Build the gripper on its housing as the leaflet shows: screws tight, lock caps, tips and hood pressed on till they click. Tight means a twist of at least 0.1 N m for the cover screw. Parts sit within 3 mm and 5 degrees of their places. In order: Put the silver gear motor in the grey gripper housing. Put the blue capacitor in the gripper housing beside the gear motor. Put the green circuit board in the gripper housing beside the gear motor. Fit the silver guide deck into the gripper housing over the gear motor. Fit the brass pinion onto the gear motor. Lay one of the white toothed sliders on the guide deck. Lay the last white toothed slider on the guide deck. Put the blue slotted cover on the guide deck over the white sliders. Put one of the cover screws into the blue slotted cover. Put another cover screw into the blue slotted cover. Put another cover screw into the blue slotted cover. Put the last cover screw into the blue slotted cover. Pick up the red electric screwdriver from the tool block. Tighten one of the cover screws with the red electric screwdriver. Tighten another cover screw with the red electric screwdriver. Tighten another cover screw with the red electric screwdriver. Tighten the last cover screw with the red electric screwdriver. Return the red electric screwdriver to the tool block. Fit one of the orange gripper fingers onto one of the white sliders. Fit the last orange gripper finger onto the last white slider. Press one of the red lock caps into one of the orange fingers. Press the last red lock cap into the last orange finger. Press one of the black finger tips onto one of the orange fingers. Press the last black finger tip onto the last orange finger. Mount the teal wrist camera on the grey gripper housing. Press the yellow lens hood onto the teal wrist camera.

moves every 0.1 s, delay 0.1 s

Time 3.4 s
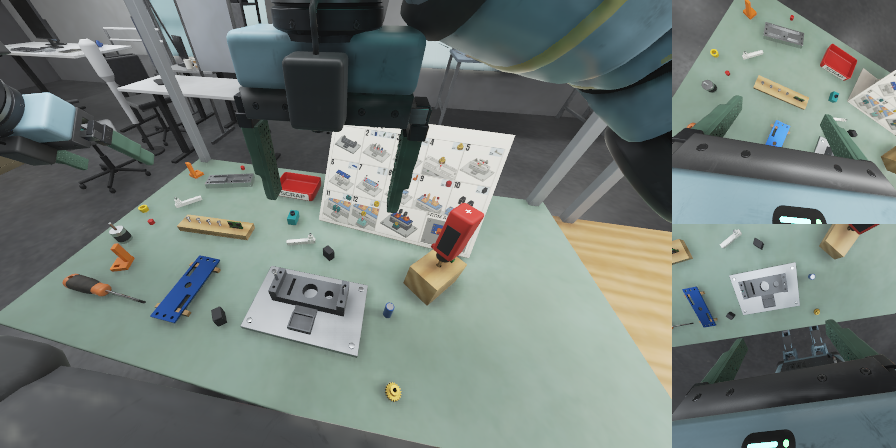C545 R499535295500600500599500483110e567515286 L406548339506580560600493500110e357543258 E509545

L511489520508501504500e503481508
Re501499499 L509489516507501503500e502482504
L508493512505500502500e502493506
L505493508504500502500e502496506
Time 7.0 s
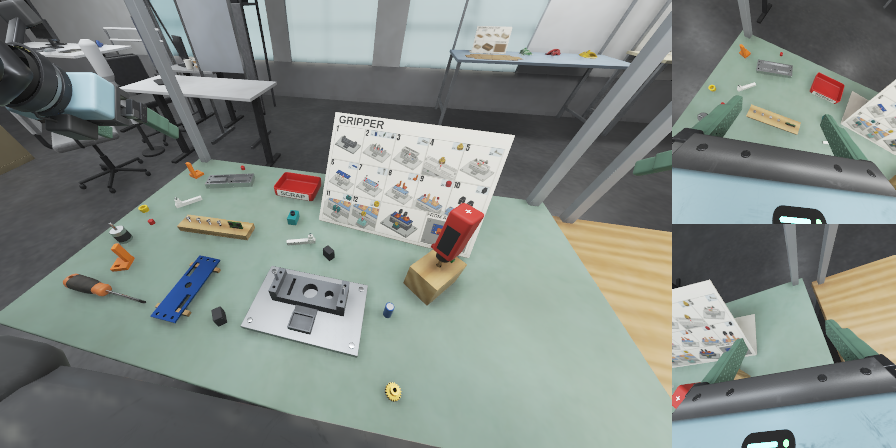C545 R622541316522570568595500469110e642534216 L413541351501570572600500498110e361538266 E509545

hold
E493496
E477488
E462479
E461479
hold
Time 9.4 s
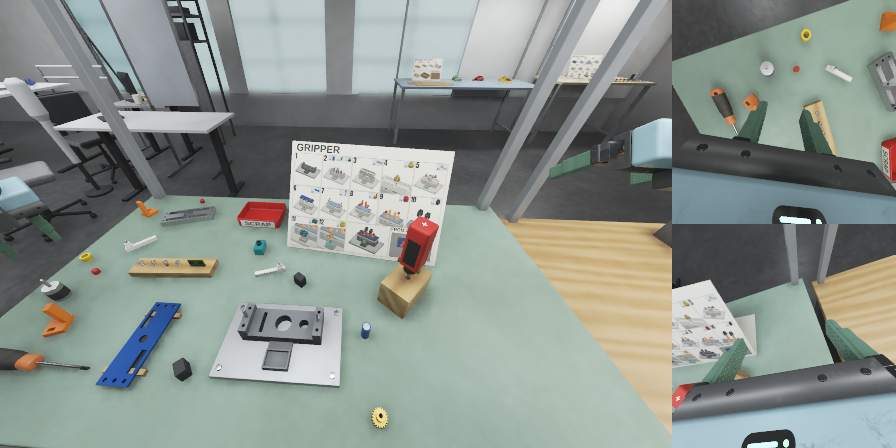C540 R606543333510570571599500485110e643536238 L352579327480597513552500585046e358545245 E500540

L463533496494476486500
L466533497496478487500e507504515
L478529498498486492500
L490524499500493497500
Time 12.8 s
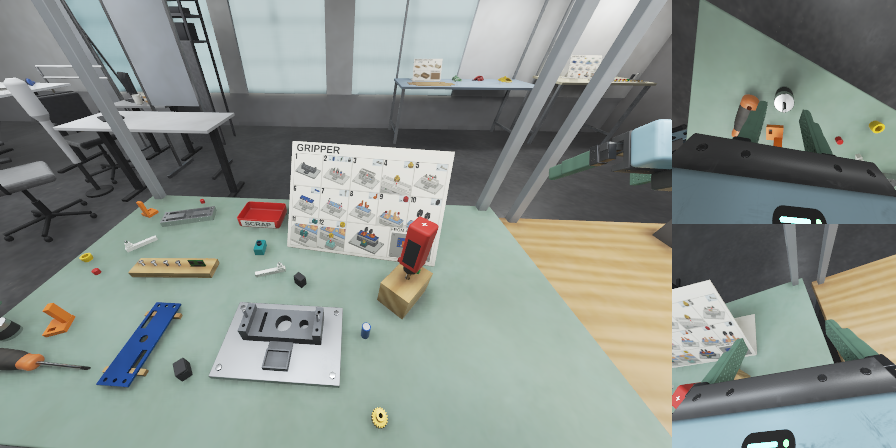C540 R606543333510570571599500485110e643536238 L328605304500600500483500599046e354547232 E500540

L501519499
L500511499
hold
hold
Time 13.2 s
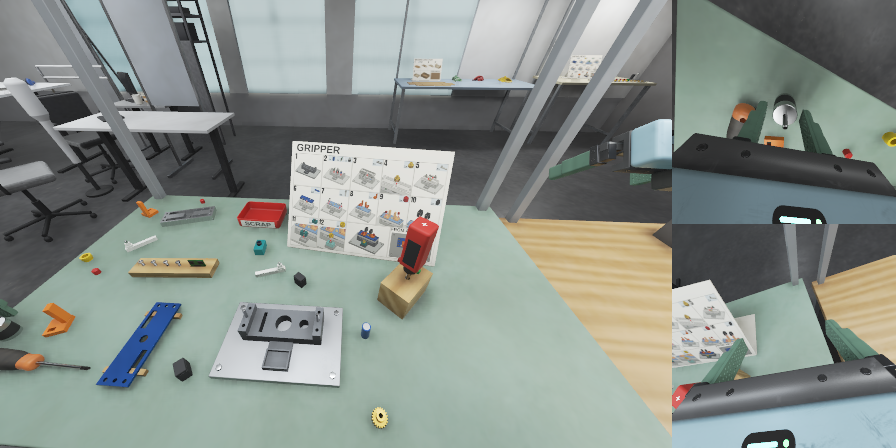C540 R606543333510570571599500485110e643536238 L328613304500600500483500599046e354549232 E500540

L501500500500500500460
L500500500500500500460
L500500500500500500460
L500500500500500500469
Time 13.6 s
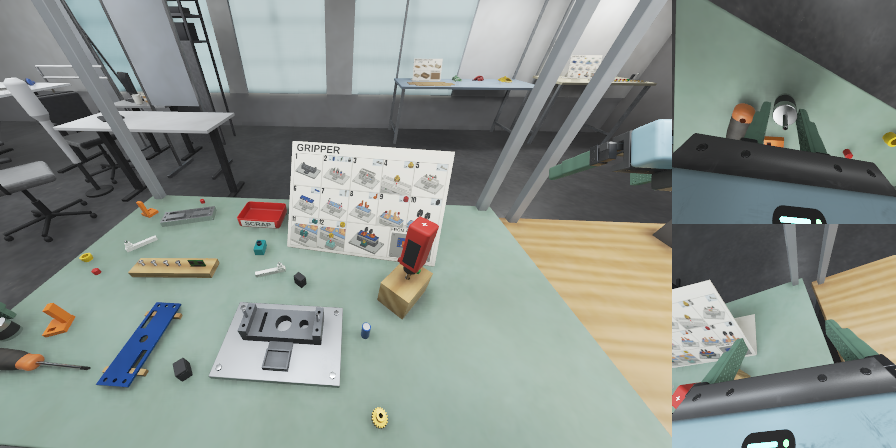C540 R606543333510570571599500485110e643536238 L328613304500600500483500599031e354549232 E500540

L500498500
L500488500
L500476500
L500473500
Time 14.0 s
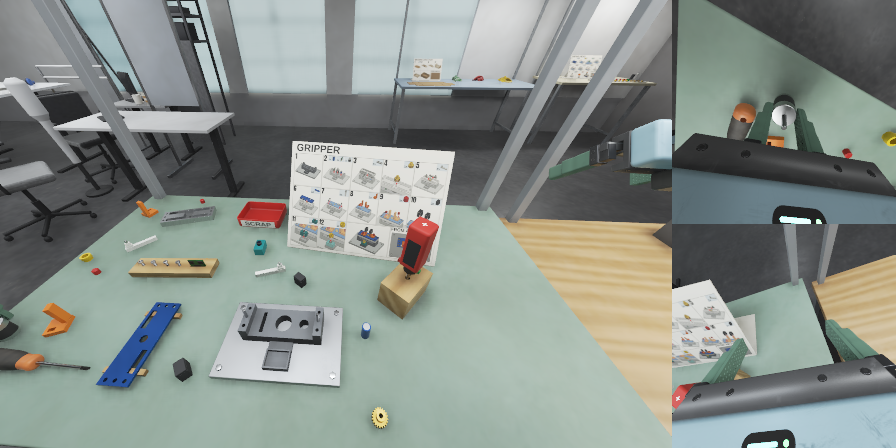C540 R606543333510570571599500485110e643536238 L328611304500600500483500599031e354548232 E500540

L500476500
L500485500
hold
hold
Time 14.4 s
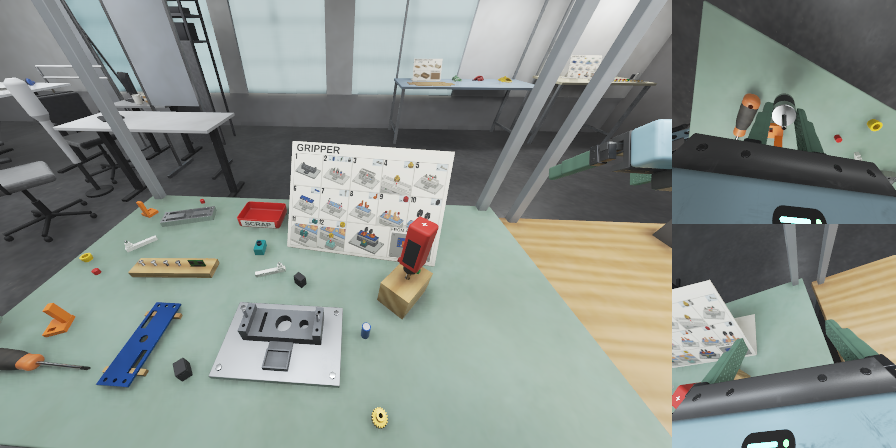C540 R606543333510570571599500485110e643536238 L328601304500600500483500599031e354547231 E500540

hold
L501487499
L505474499500501500500
L520471500500507500500
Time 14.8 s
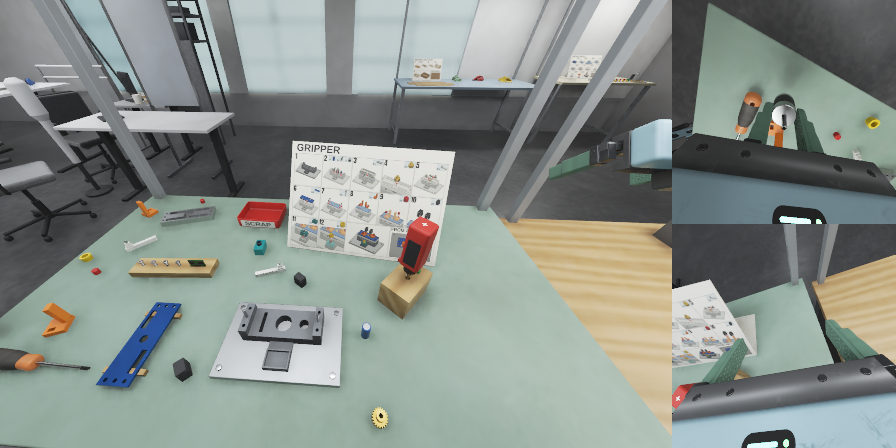C540 R606543333510570571599500485110e643536238 L328598304500600500483500599031e354546231 E500540

L537476502500513500500
L547484502499517500500
L552492500499518500500
L554497500500519499500
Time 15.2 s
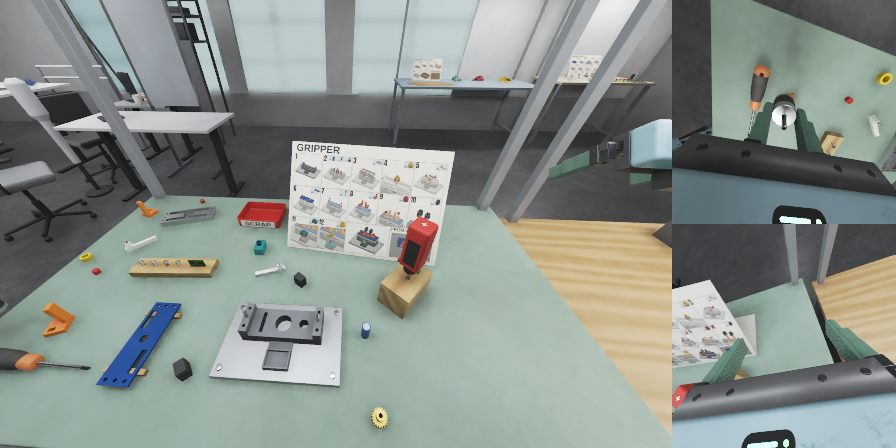C540 R606543333510570571599500485110e643536239 L344589304499600500504500600031e354545229 E500540

L555499500500520499500
L556499500500520499500
L555499500499519499500
L555498500499519499500e501502514
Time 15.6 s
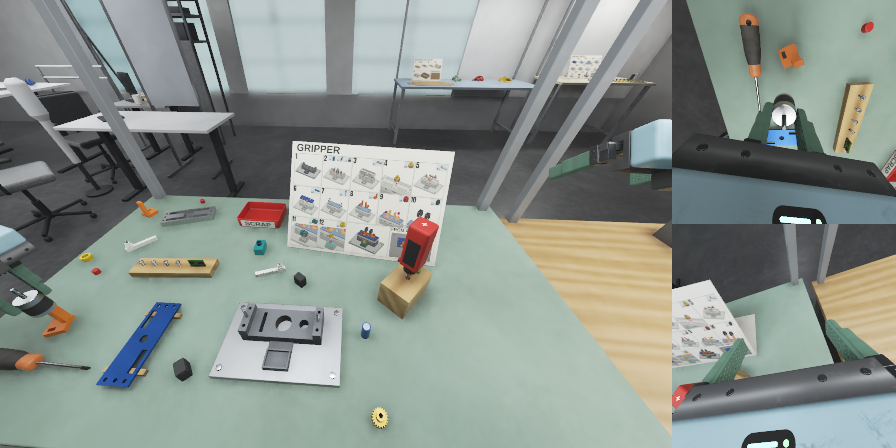C540 R606543333510570571599500485110e643536238 L368588304500600500533500595031e354545229 E500540

L555498500500519500500e503502518
L554498501500519500500e504501522
L555498501500519499500e507504527
L554497501500519499500e508505529
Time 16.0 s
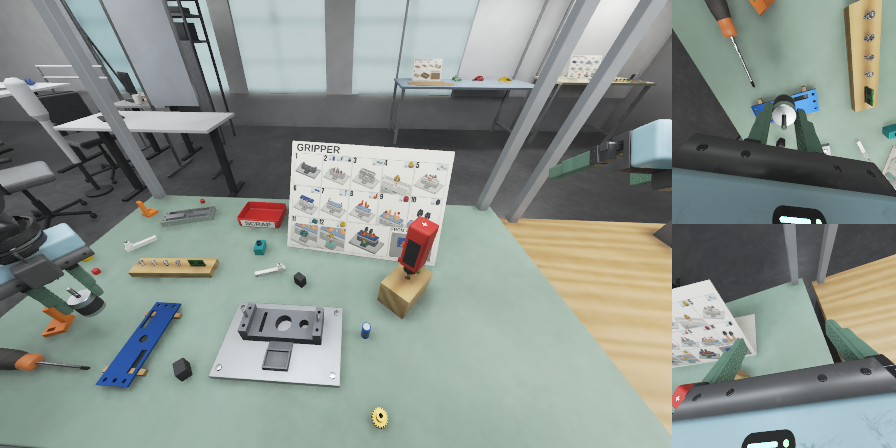C540 R606543333510570571599500485110e643536239 L392587304499600500558501581031e355545236 E500540

L553498499500520500500e510505531
L554497499500520500500e514505536
L555497500500519499500e518504539
L556498501500519499500e522505542
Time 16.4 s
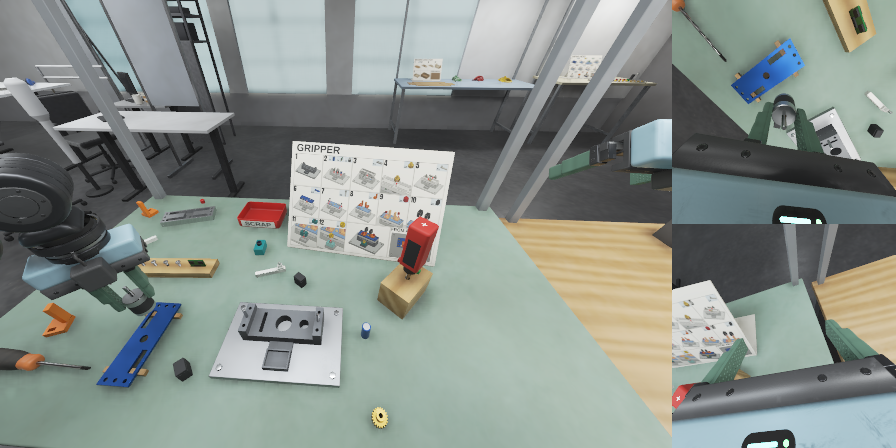C540 R606543334510570571599500485110e643536239 L416587304499600500580500560031e360548251 E500540

L555499501500519500500e526504543
L553499501500519500500
L552498501500519500500
L553498500500519499500e535492538
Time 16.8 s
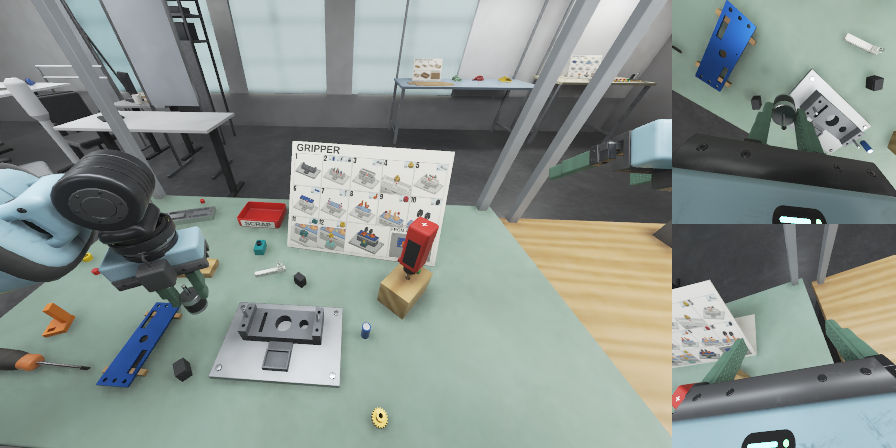C540 R606543333510570571599500485110e643536238 L440586304499600500594500535031e371550269 E500540

L554497500500519499500e536488535
L553499500500518500500e539494533
L551506500500517500500
L541520500500514500500
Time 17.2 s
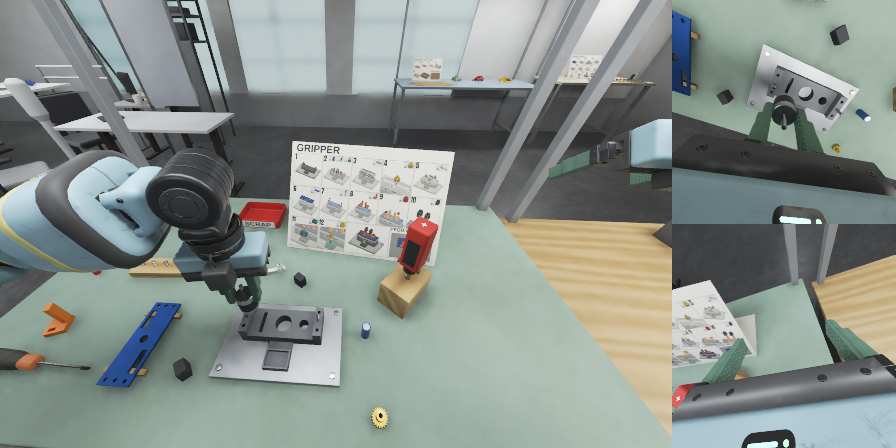C540 R606543334510570571599500485110e643536239 L463586304499600500600501507031e388547285 E500540

L528531499500510499500
L513533499500505499500
L503526500
L500515500
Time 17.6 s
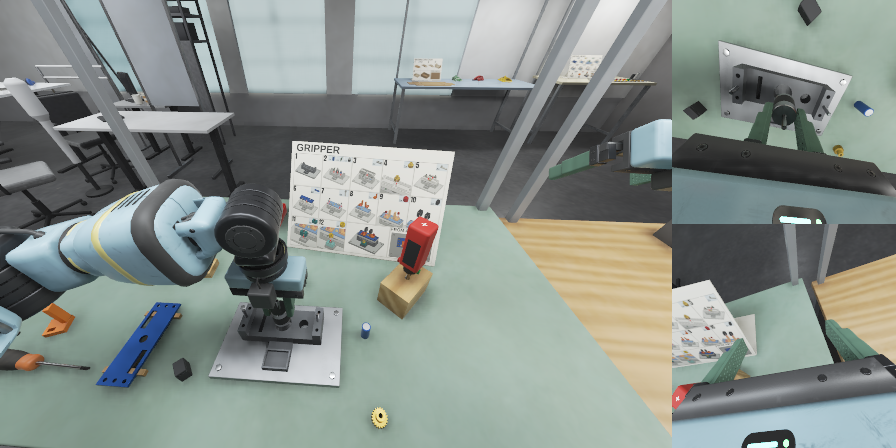C540 R606543333510570571599500485110e643536238 L474599304500600500600500494031e399553291 E500540

L499504500500500500500
hold
hold
L498500502
L497501504
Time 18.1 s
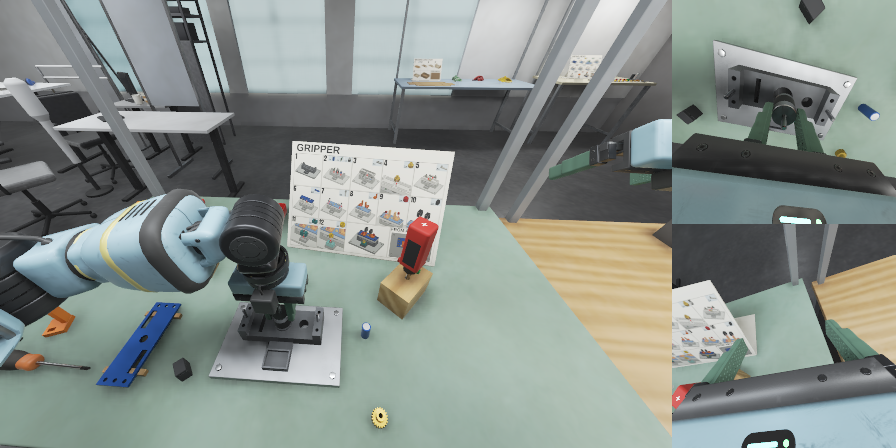C540 R606543333510570571599500485110e643536238 L474601304500600500600500494031e398556291 E500540

L498503503
L499504501
L500504500
L500504500
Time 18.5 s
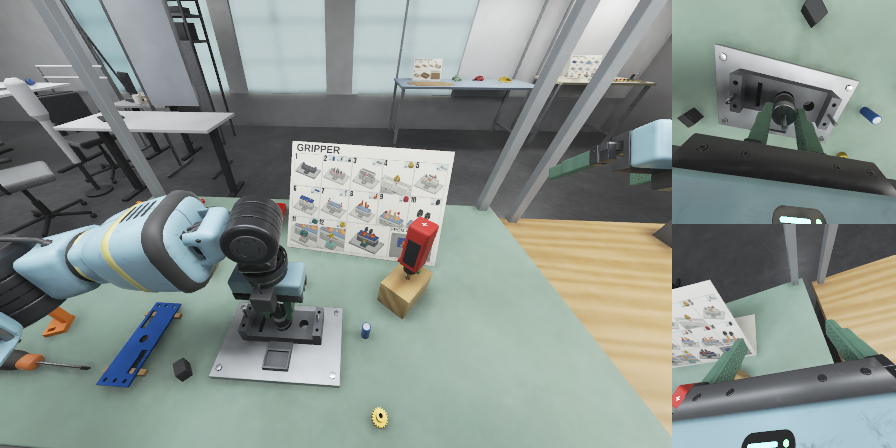C540 R606543333510570571599500485110e643536238 L473602305500600500600500494031e398556290 E500540

L500504500
L500503500
hold
L500500500
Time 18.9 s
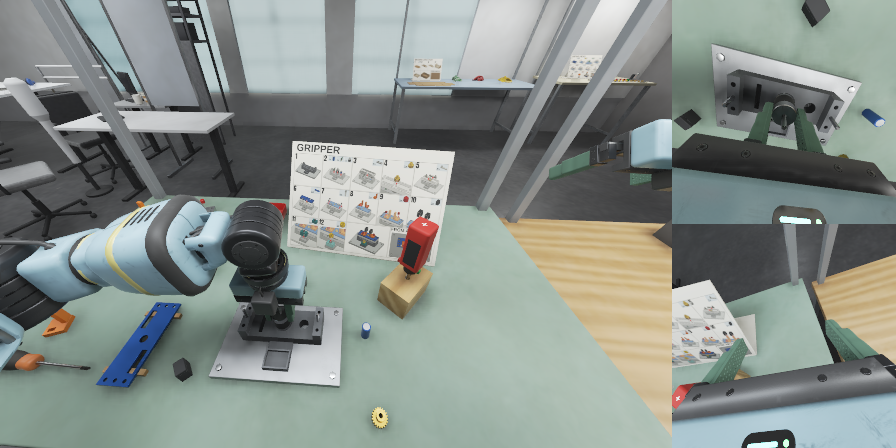C540 R606543333510570571599500485110e643536238 L473604305500600500600500494031e398557290 E500540

hold
hold
L500505500
L501510500
L501512500
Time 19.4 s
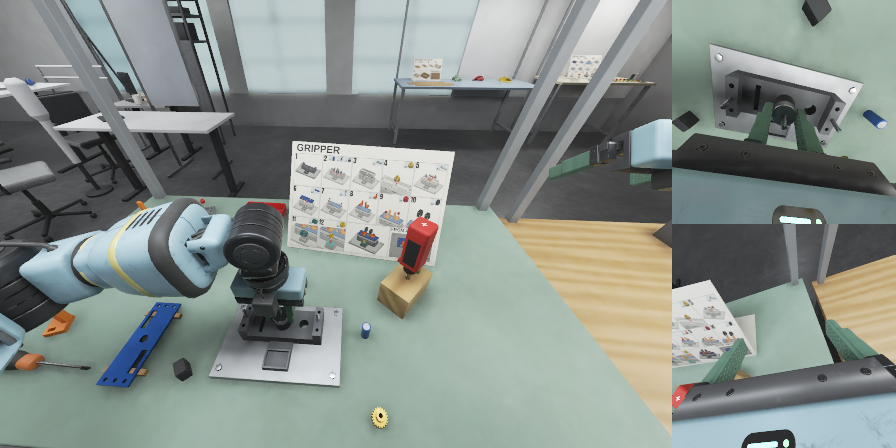C540 R606543333510570571599500485110e643536238 L473606305500600500600500494031e398558290 E500540

L501511500
hold
L500502500501500500515
L500500500501500500508
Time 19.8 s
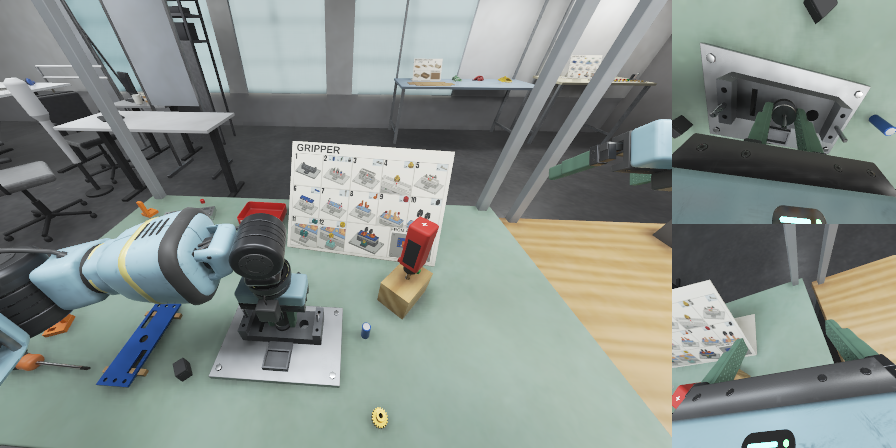C540 R606543333510570571599500485110e643536238 L473610305500600500600500494031e398560290 E500540

hold
L500500500
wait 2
L501490500e500491502
L501478499
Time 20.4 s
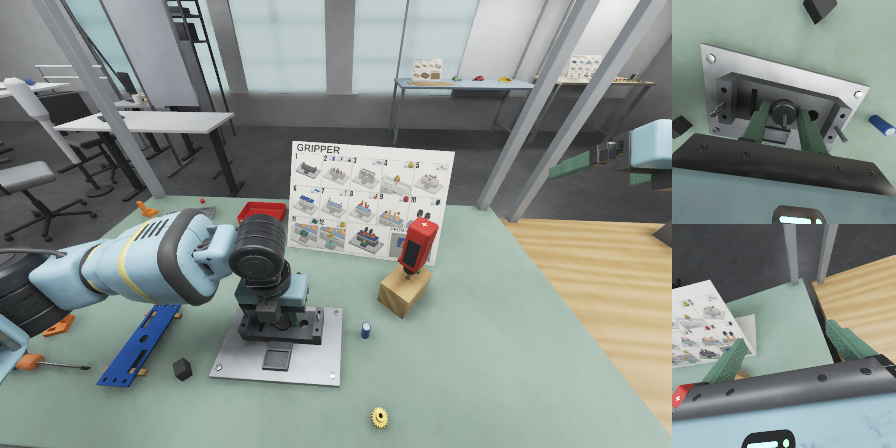C540 R606543333510570571599500485110e643536238 L473610305500600501600500494039e398560290 E500540

L501467499
L503464499499502500493
L519475498499509500500
L538489497500516500500
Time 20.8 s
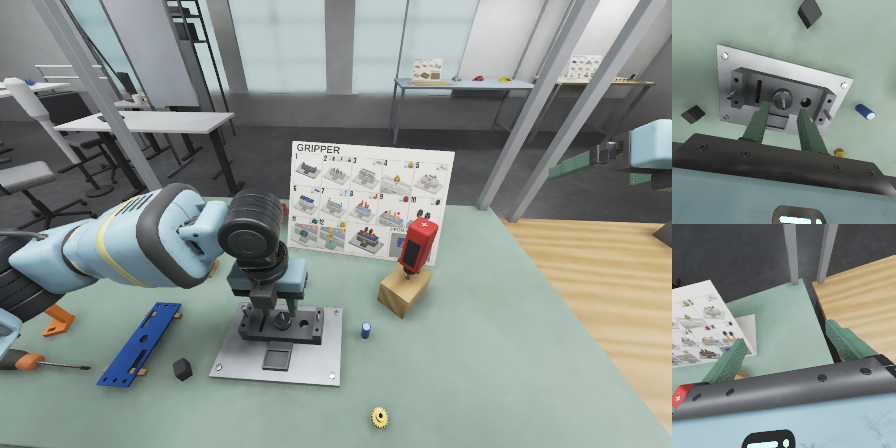C540 R606543334510570571599500485110e643536239 L474597305500600500600500493035e399553291 E500540

R501501500 L547500498500520500500
L548505500500521500500
L547507499500521500500e545499511
L547507498500521500500e545499508
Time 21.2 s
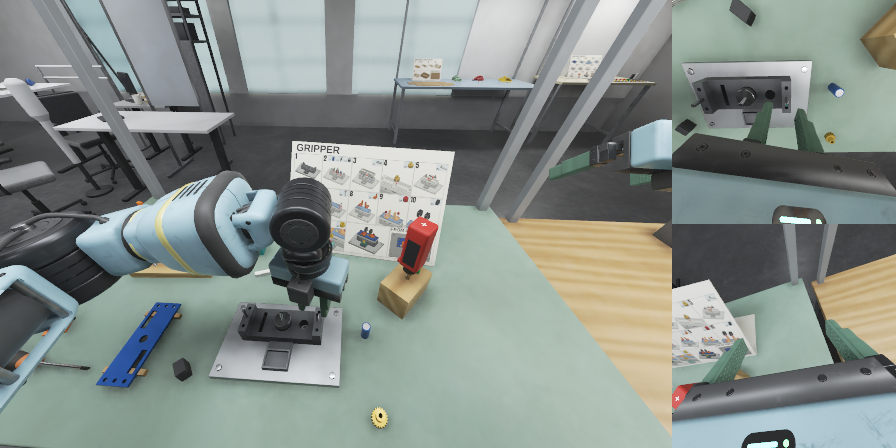C540 R606543333510570571599500485110e643536238 L492595304500600500594500466032e416553298 E500540

L546507498500520499500e544500505
L542509498500518499500
L526513499501512500500
L510517499501505500500
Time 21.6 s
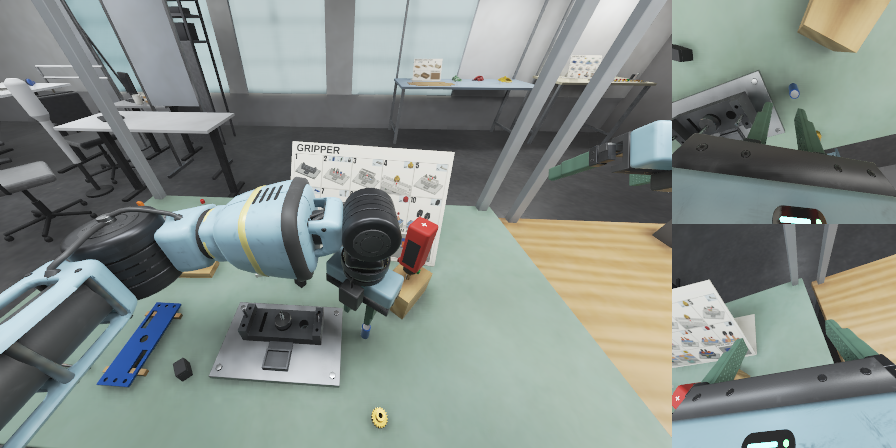C540 R606543333510570571599500485110e643536238 L512599303500600499579500439032e436553301 E500540

L502511500500501499500
L500504500
hold
hold
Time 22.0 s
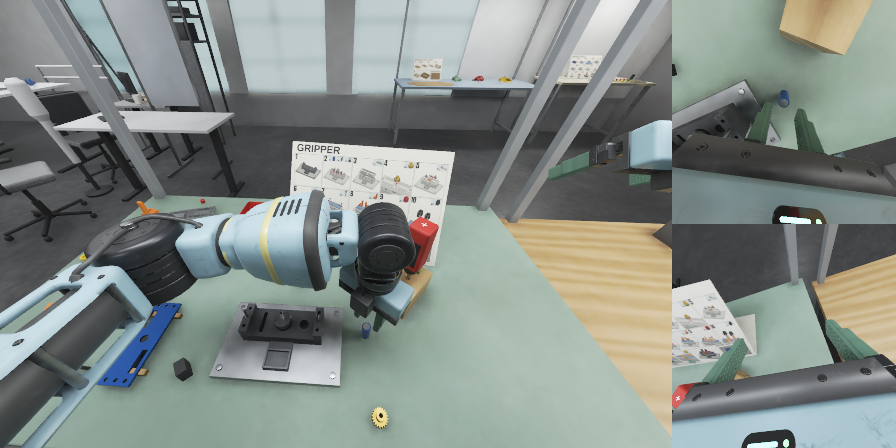C540 R606543333510570571599500485110e643536238 L515604303500600500576500435032e438555300 E500540

L500510500
L499520500
L499523500
L500520501
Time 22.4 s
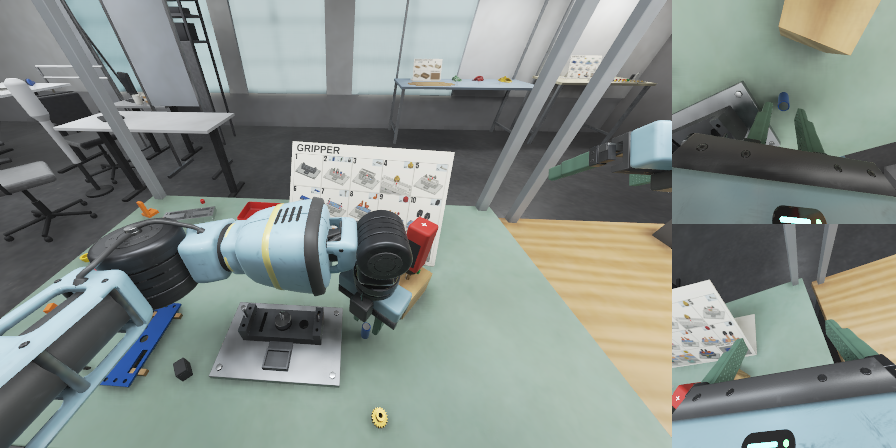C540 R606543333510570571599500485110e643536238 L515608303500600500576500436032e438558300 E500540

L500512501
L500504500
hold
L500500500500500500468
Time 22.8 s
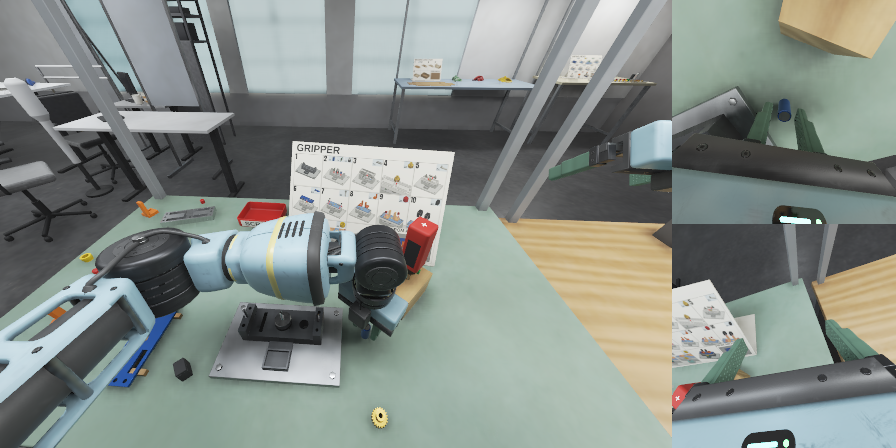C540 R606543333510570571599500485110e643536238 L515614303500600500576500436032e438561299 E500540

hold
hold
hold
L500498500
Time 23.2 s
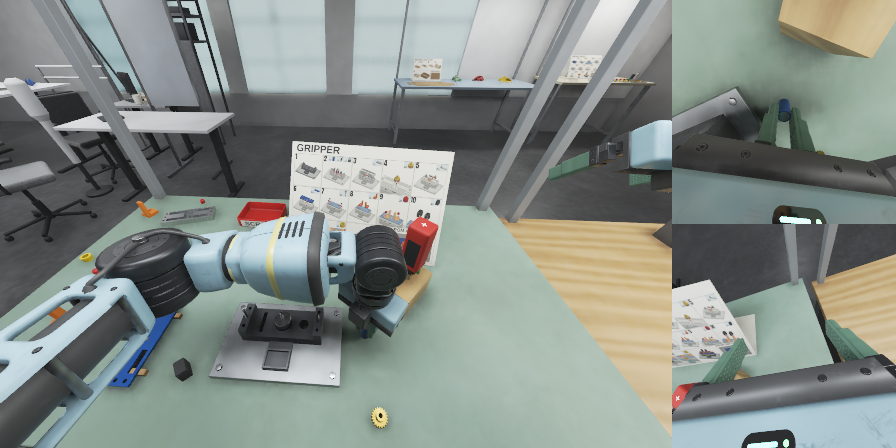C540 R606543333510570571599500485110e643536238 L515614303500600500576500436017e438561299 E500540

L500488500
L500475500
L500464500e501478504
L500458500
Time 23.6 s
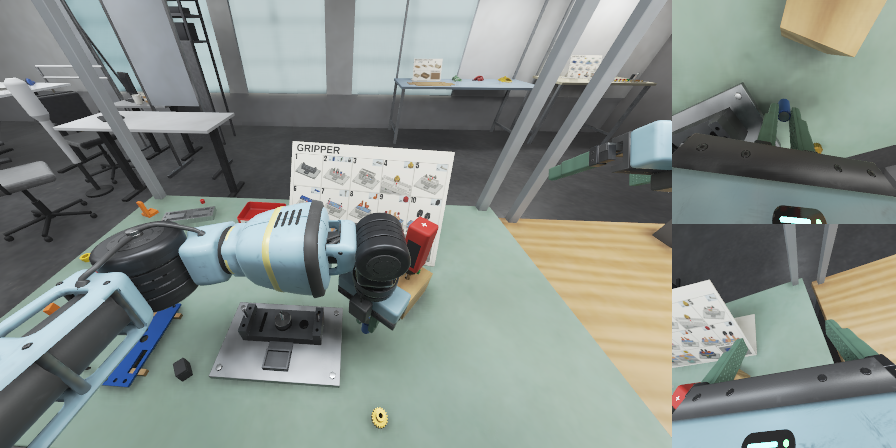C540 R606543333510570571599500485110e643536238 L515606303500600500577500436016e438558300 E500540

L501454501
L500456501
L499464500e501472500
L499474499e500472500
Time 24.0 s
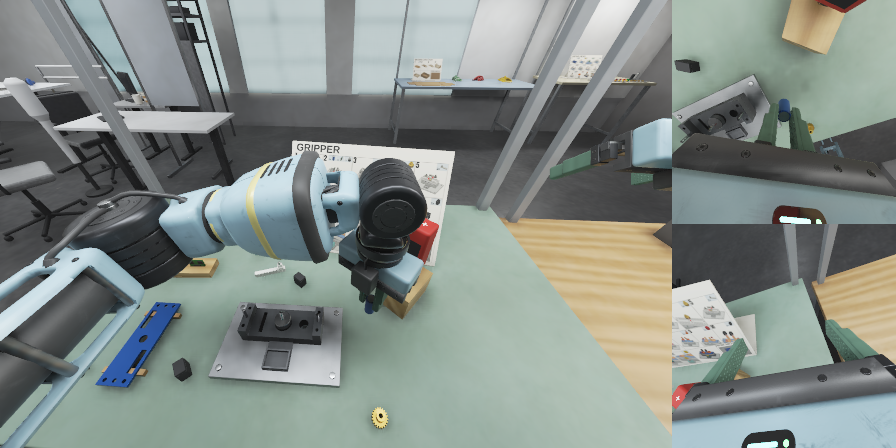C540 R606543333510570571599500485110e643536238 L515587303500600500576500435016e439547301 E500540

L500486499e500481499
hold
hold
hold
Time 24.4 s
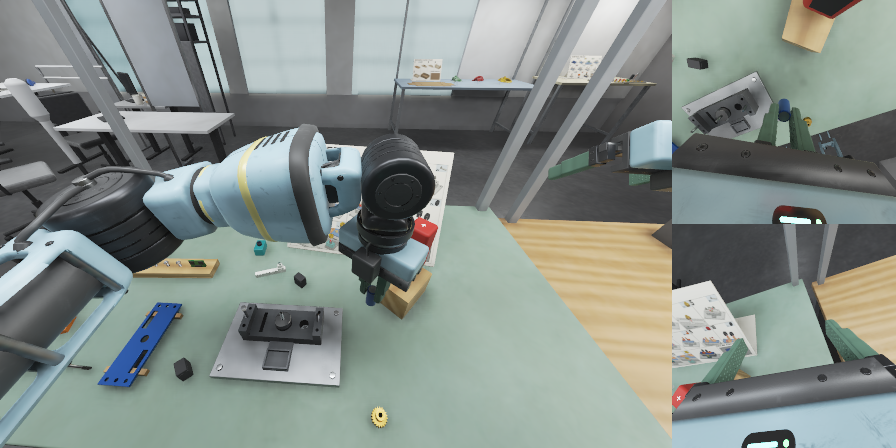C540 R606544334510570571599500485110e643536238 L515582303500600500576500436016e439539301 E500540

hold
B500502499
B499505496
B499509493
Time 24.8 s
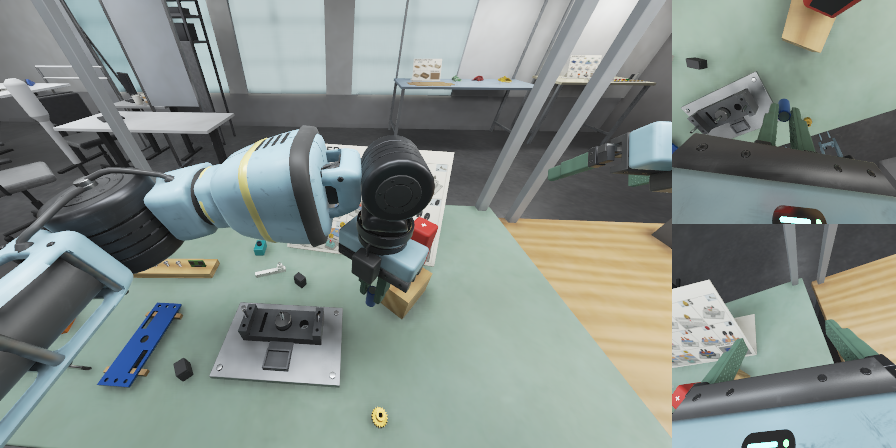C540 R606544334510570571599500485110e643536239 L515582303500600500576500436016e439540301 E500540

B499513490
B499517487
B498520484
B498524482
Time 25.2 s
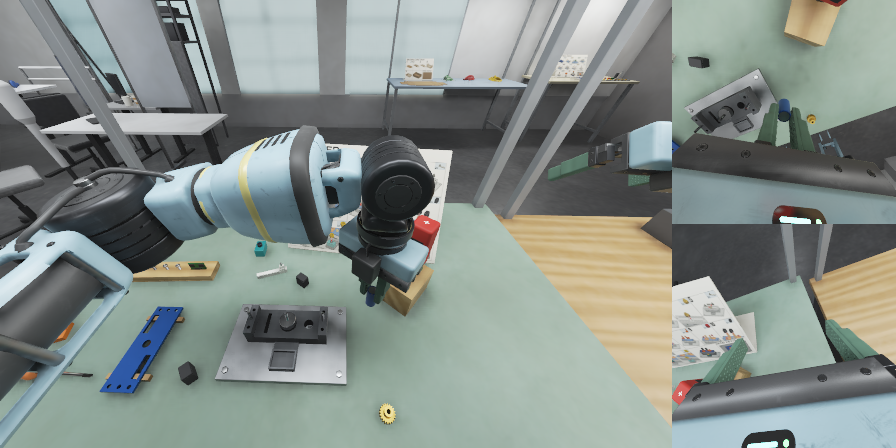C540 R606544334510570571599500485110e644536239 L515582303500600500576500436016e439540300 E500540

B498526480
B497529478
B497531476
B497534474
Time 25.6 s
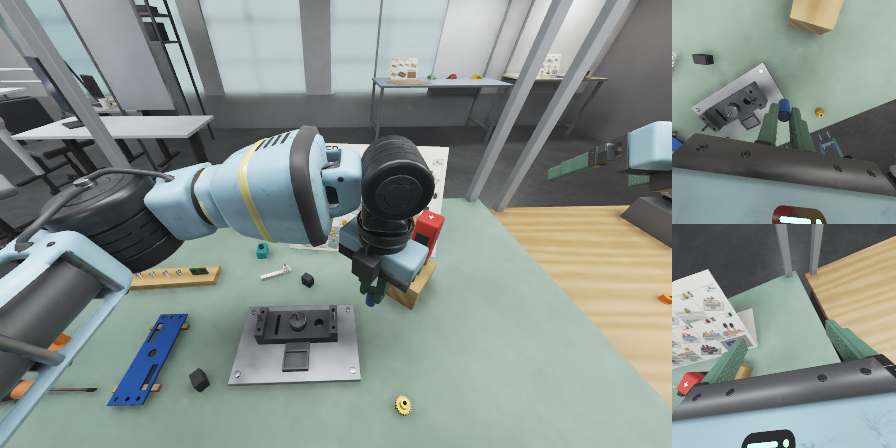C540 R606544334510570571599500485110e644536240 L515582303500600500576500436016e439540300 E500540

B497535473
B497536472
B497538471
B497538471
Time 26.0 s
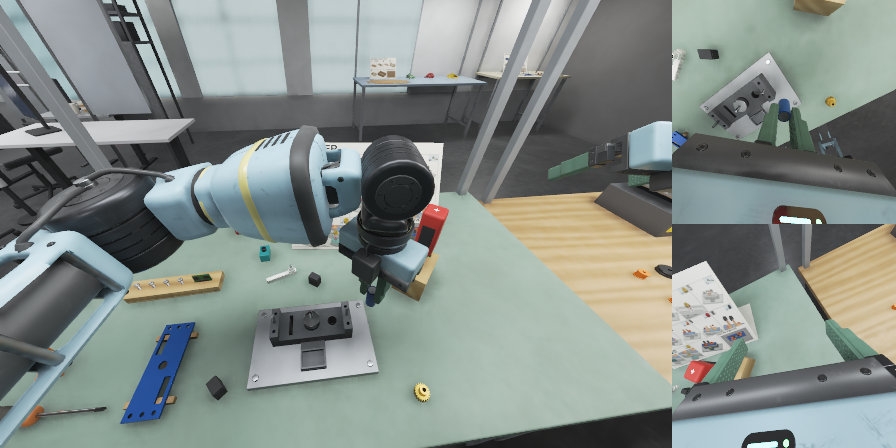C540 R606544334510570571599500485110e644536240 L515582303500600500576500436016e440540300 E500540

B497538471
B497538471
B497538471
B498537472
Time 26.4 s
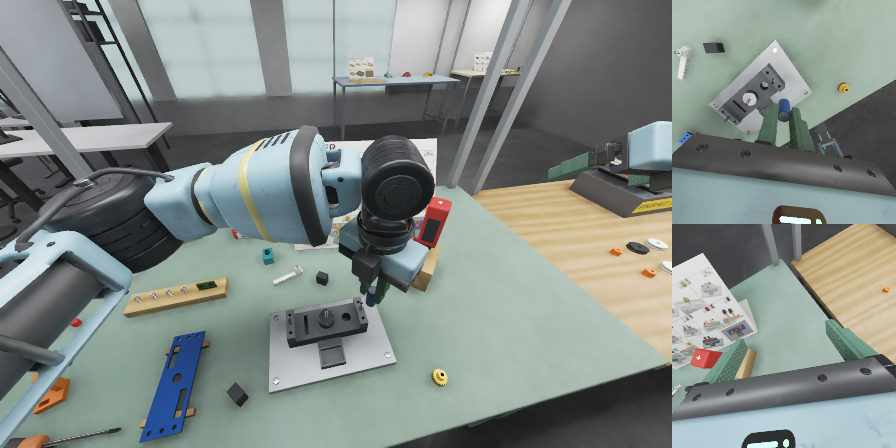C540 R606544334510570571599500485110e645536240 L515582303500600500576500436016e440540300 E500540

B498536473
B497533474
B497531476
B498529478
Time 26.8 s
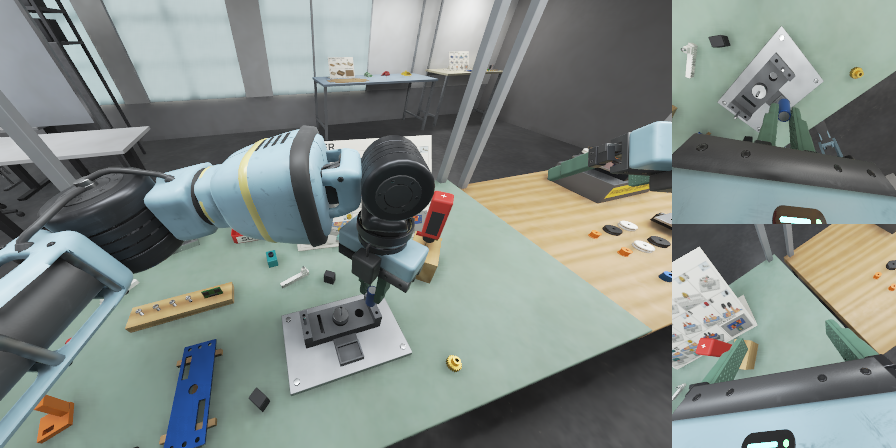C540 R606544334510570571599500485110e645536240 L515582303500600500576500436016e440540300 E500540

B498527480
B498523482
B498520484
B498517487
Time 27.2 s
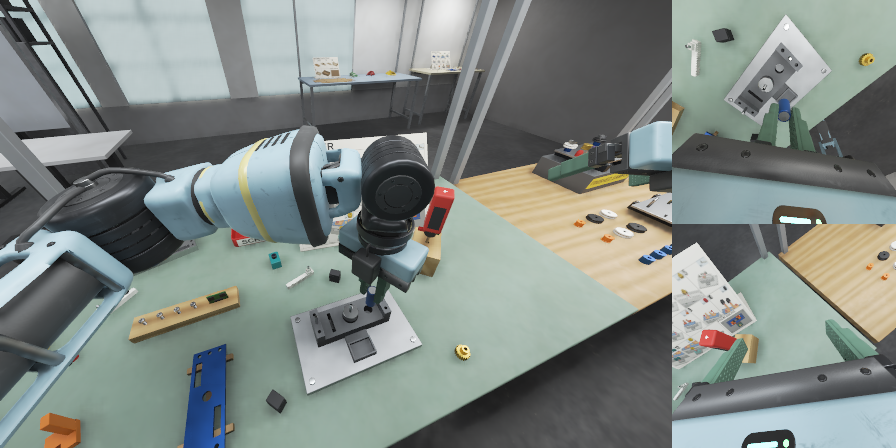C540 R606544334510570571599500485110e644536239 L515582303500600500576500436016e440540301 E500540

B498513489
B499509493
B500506496
hold
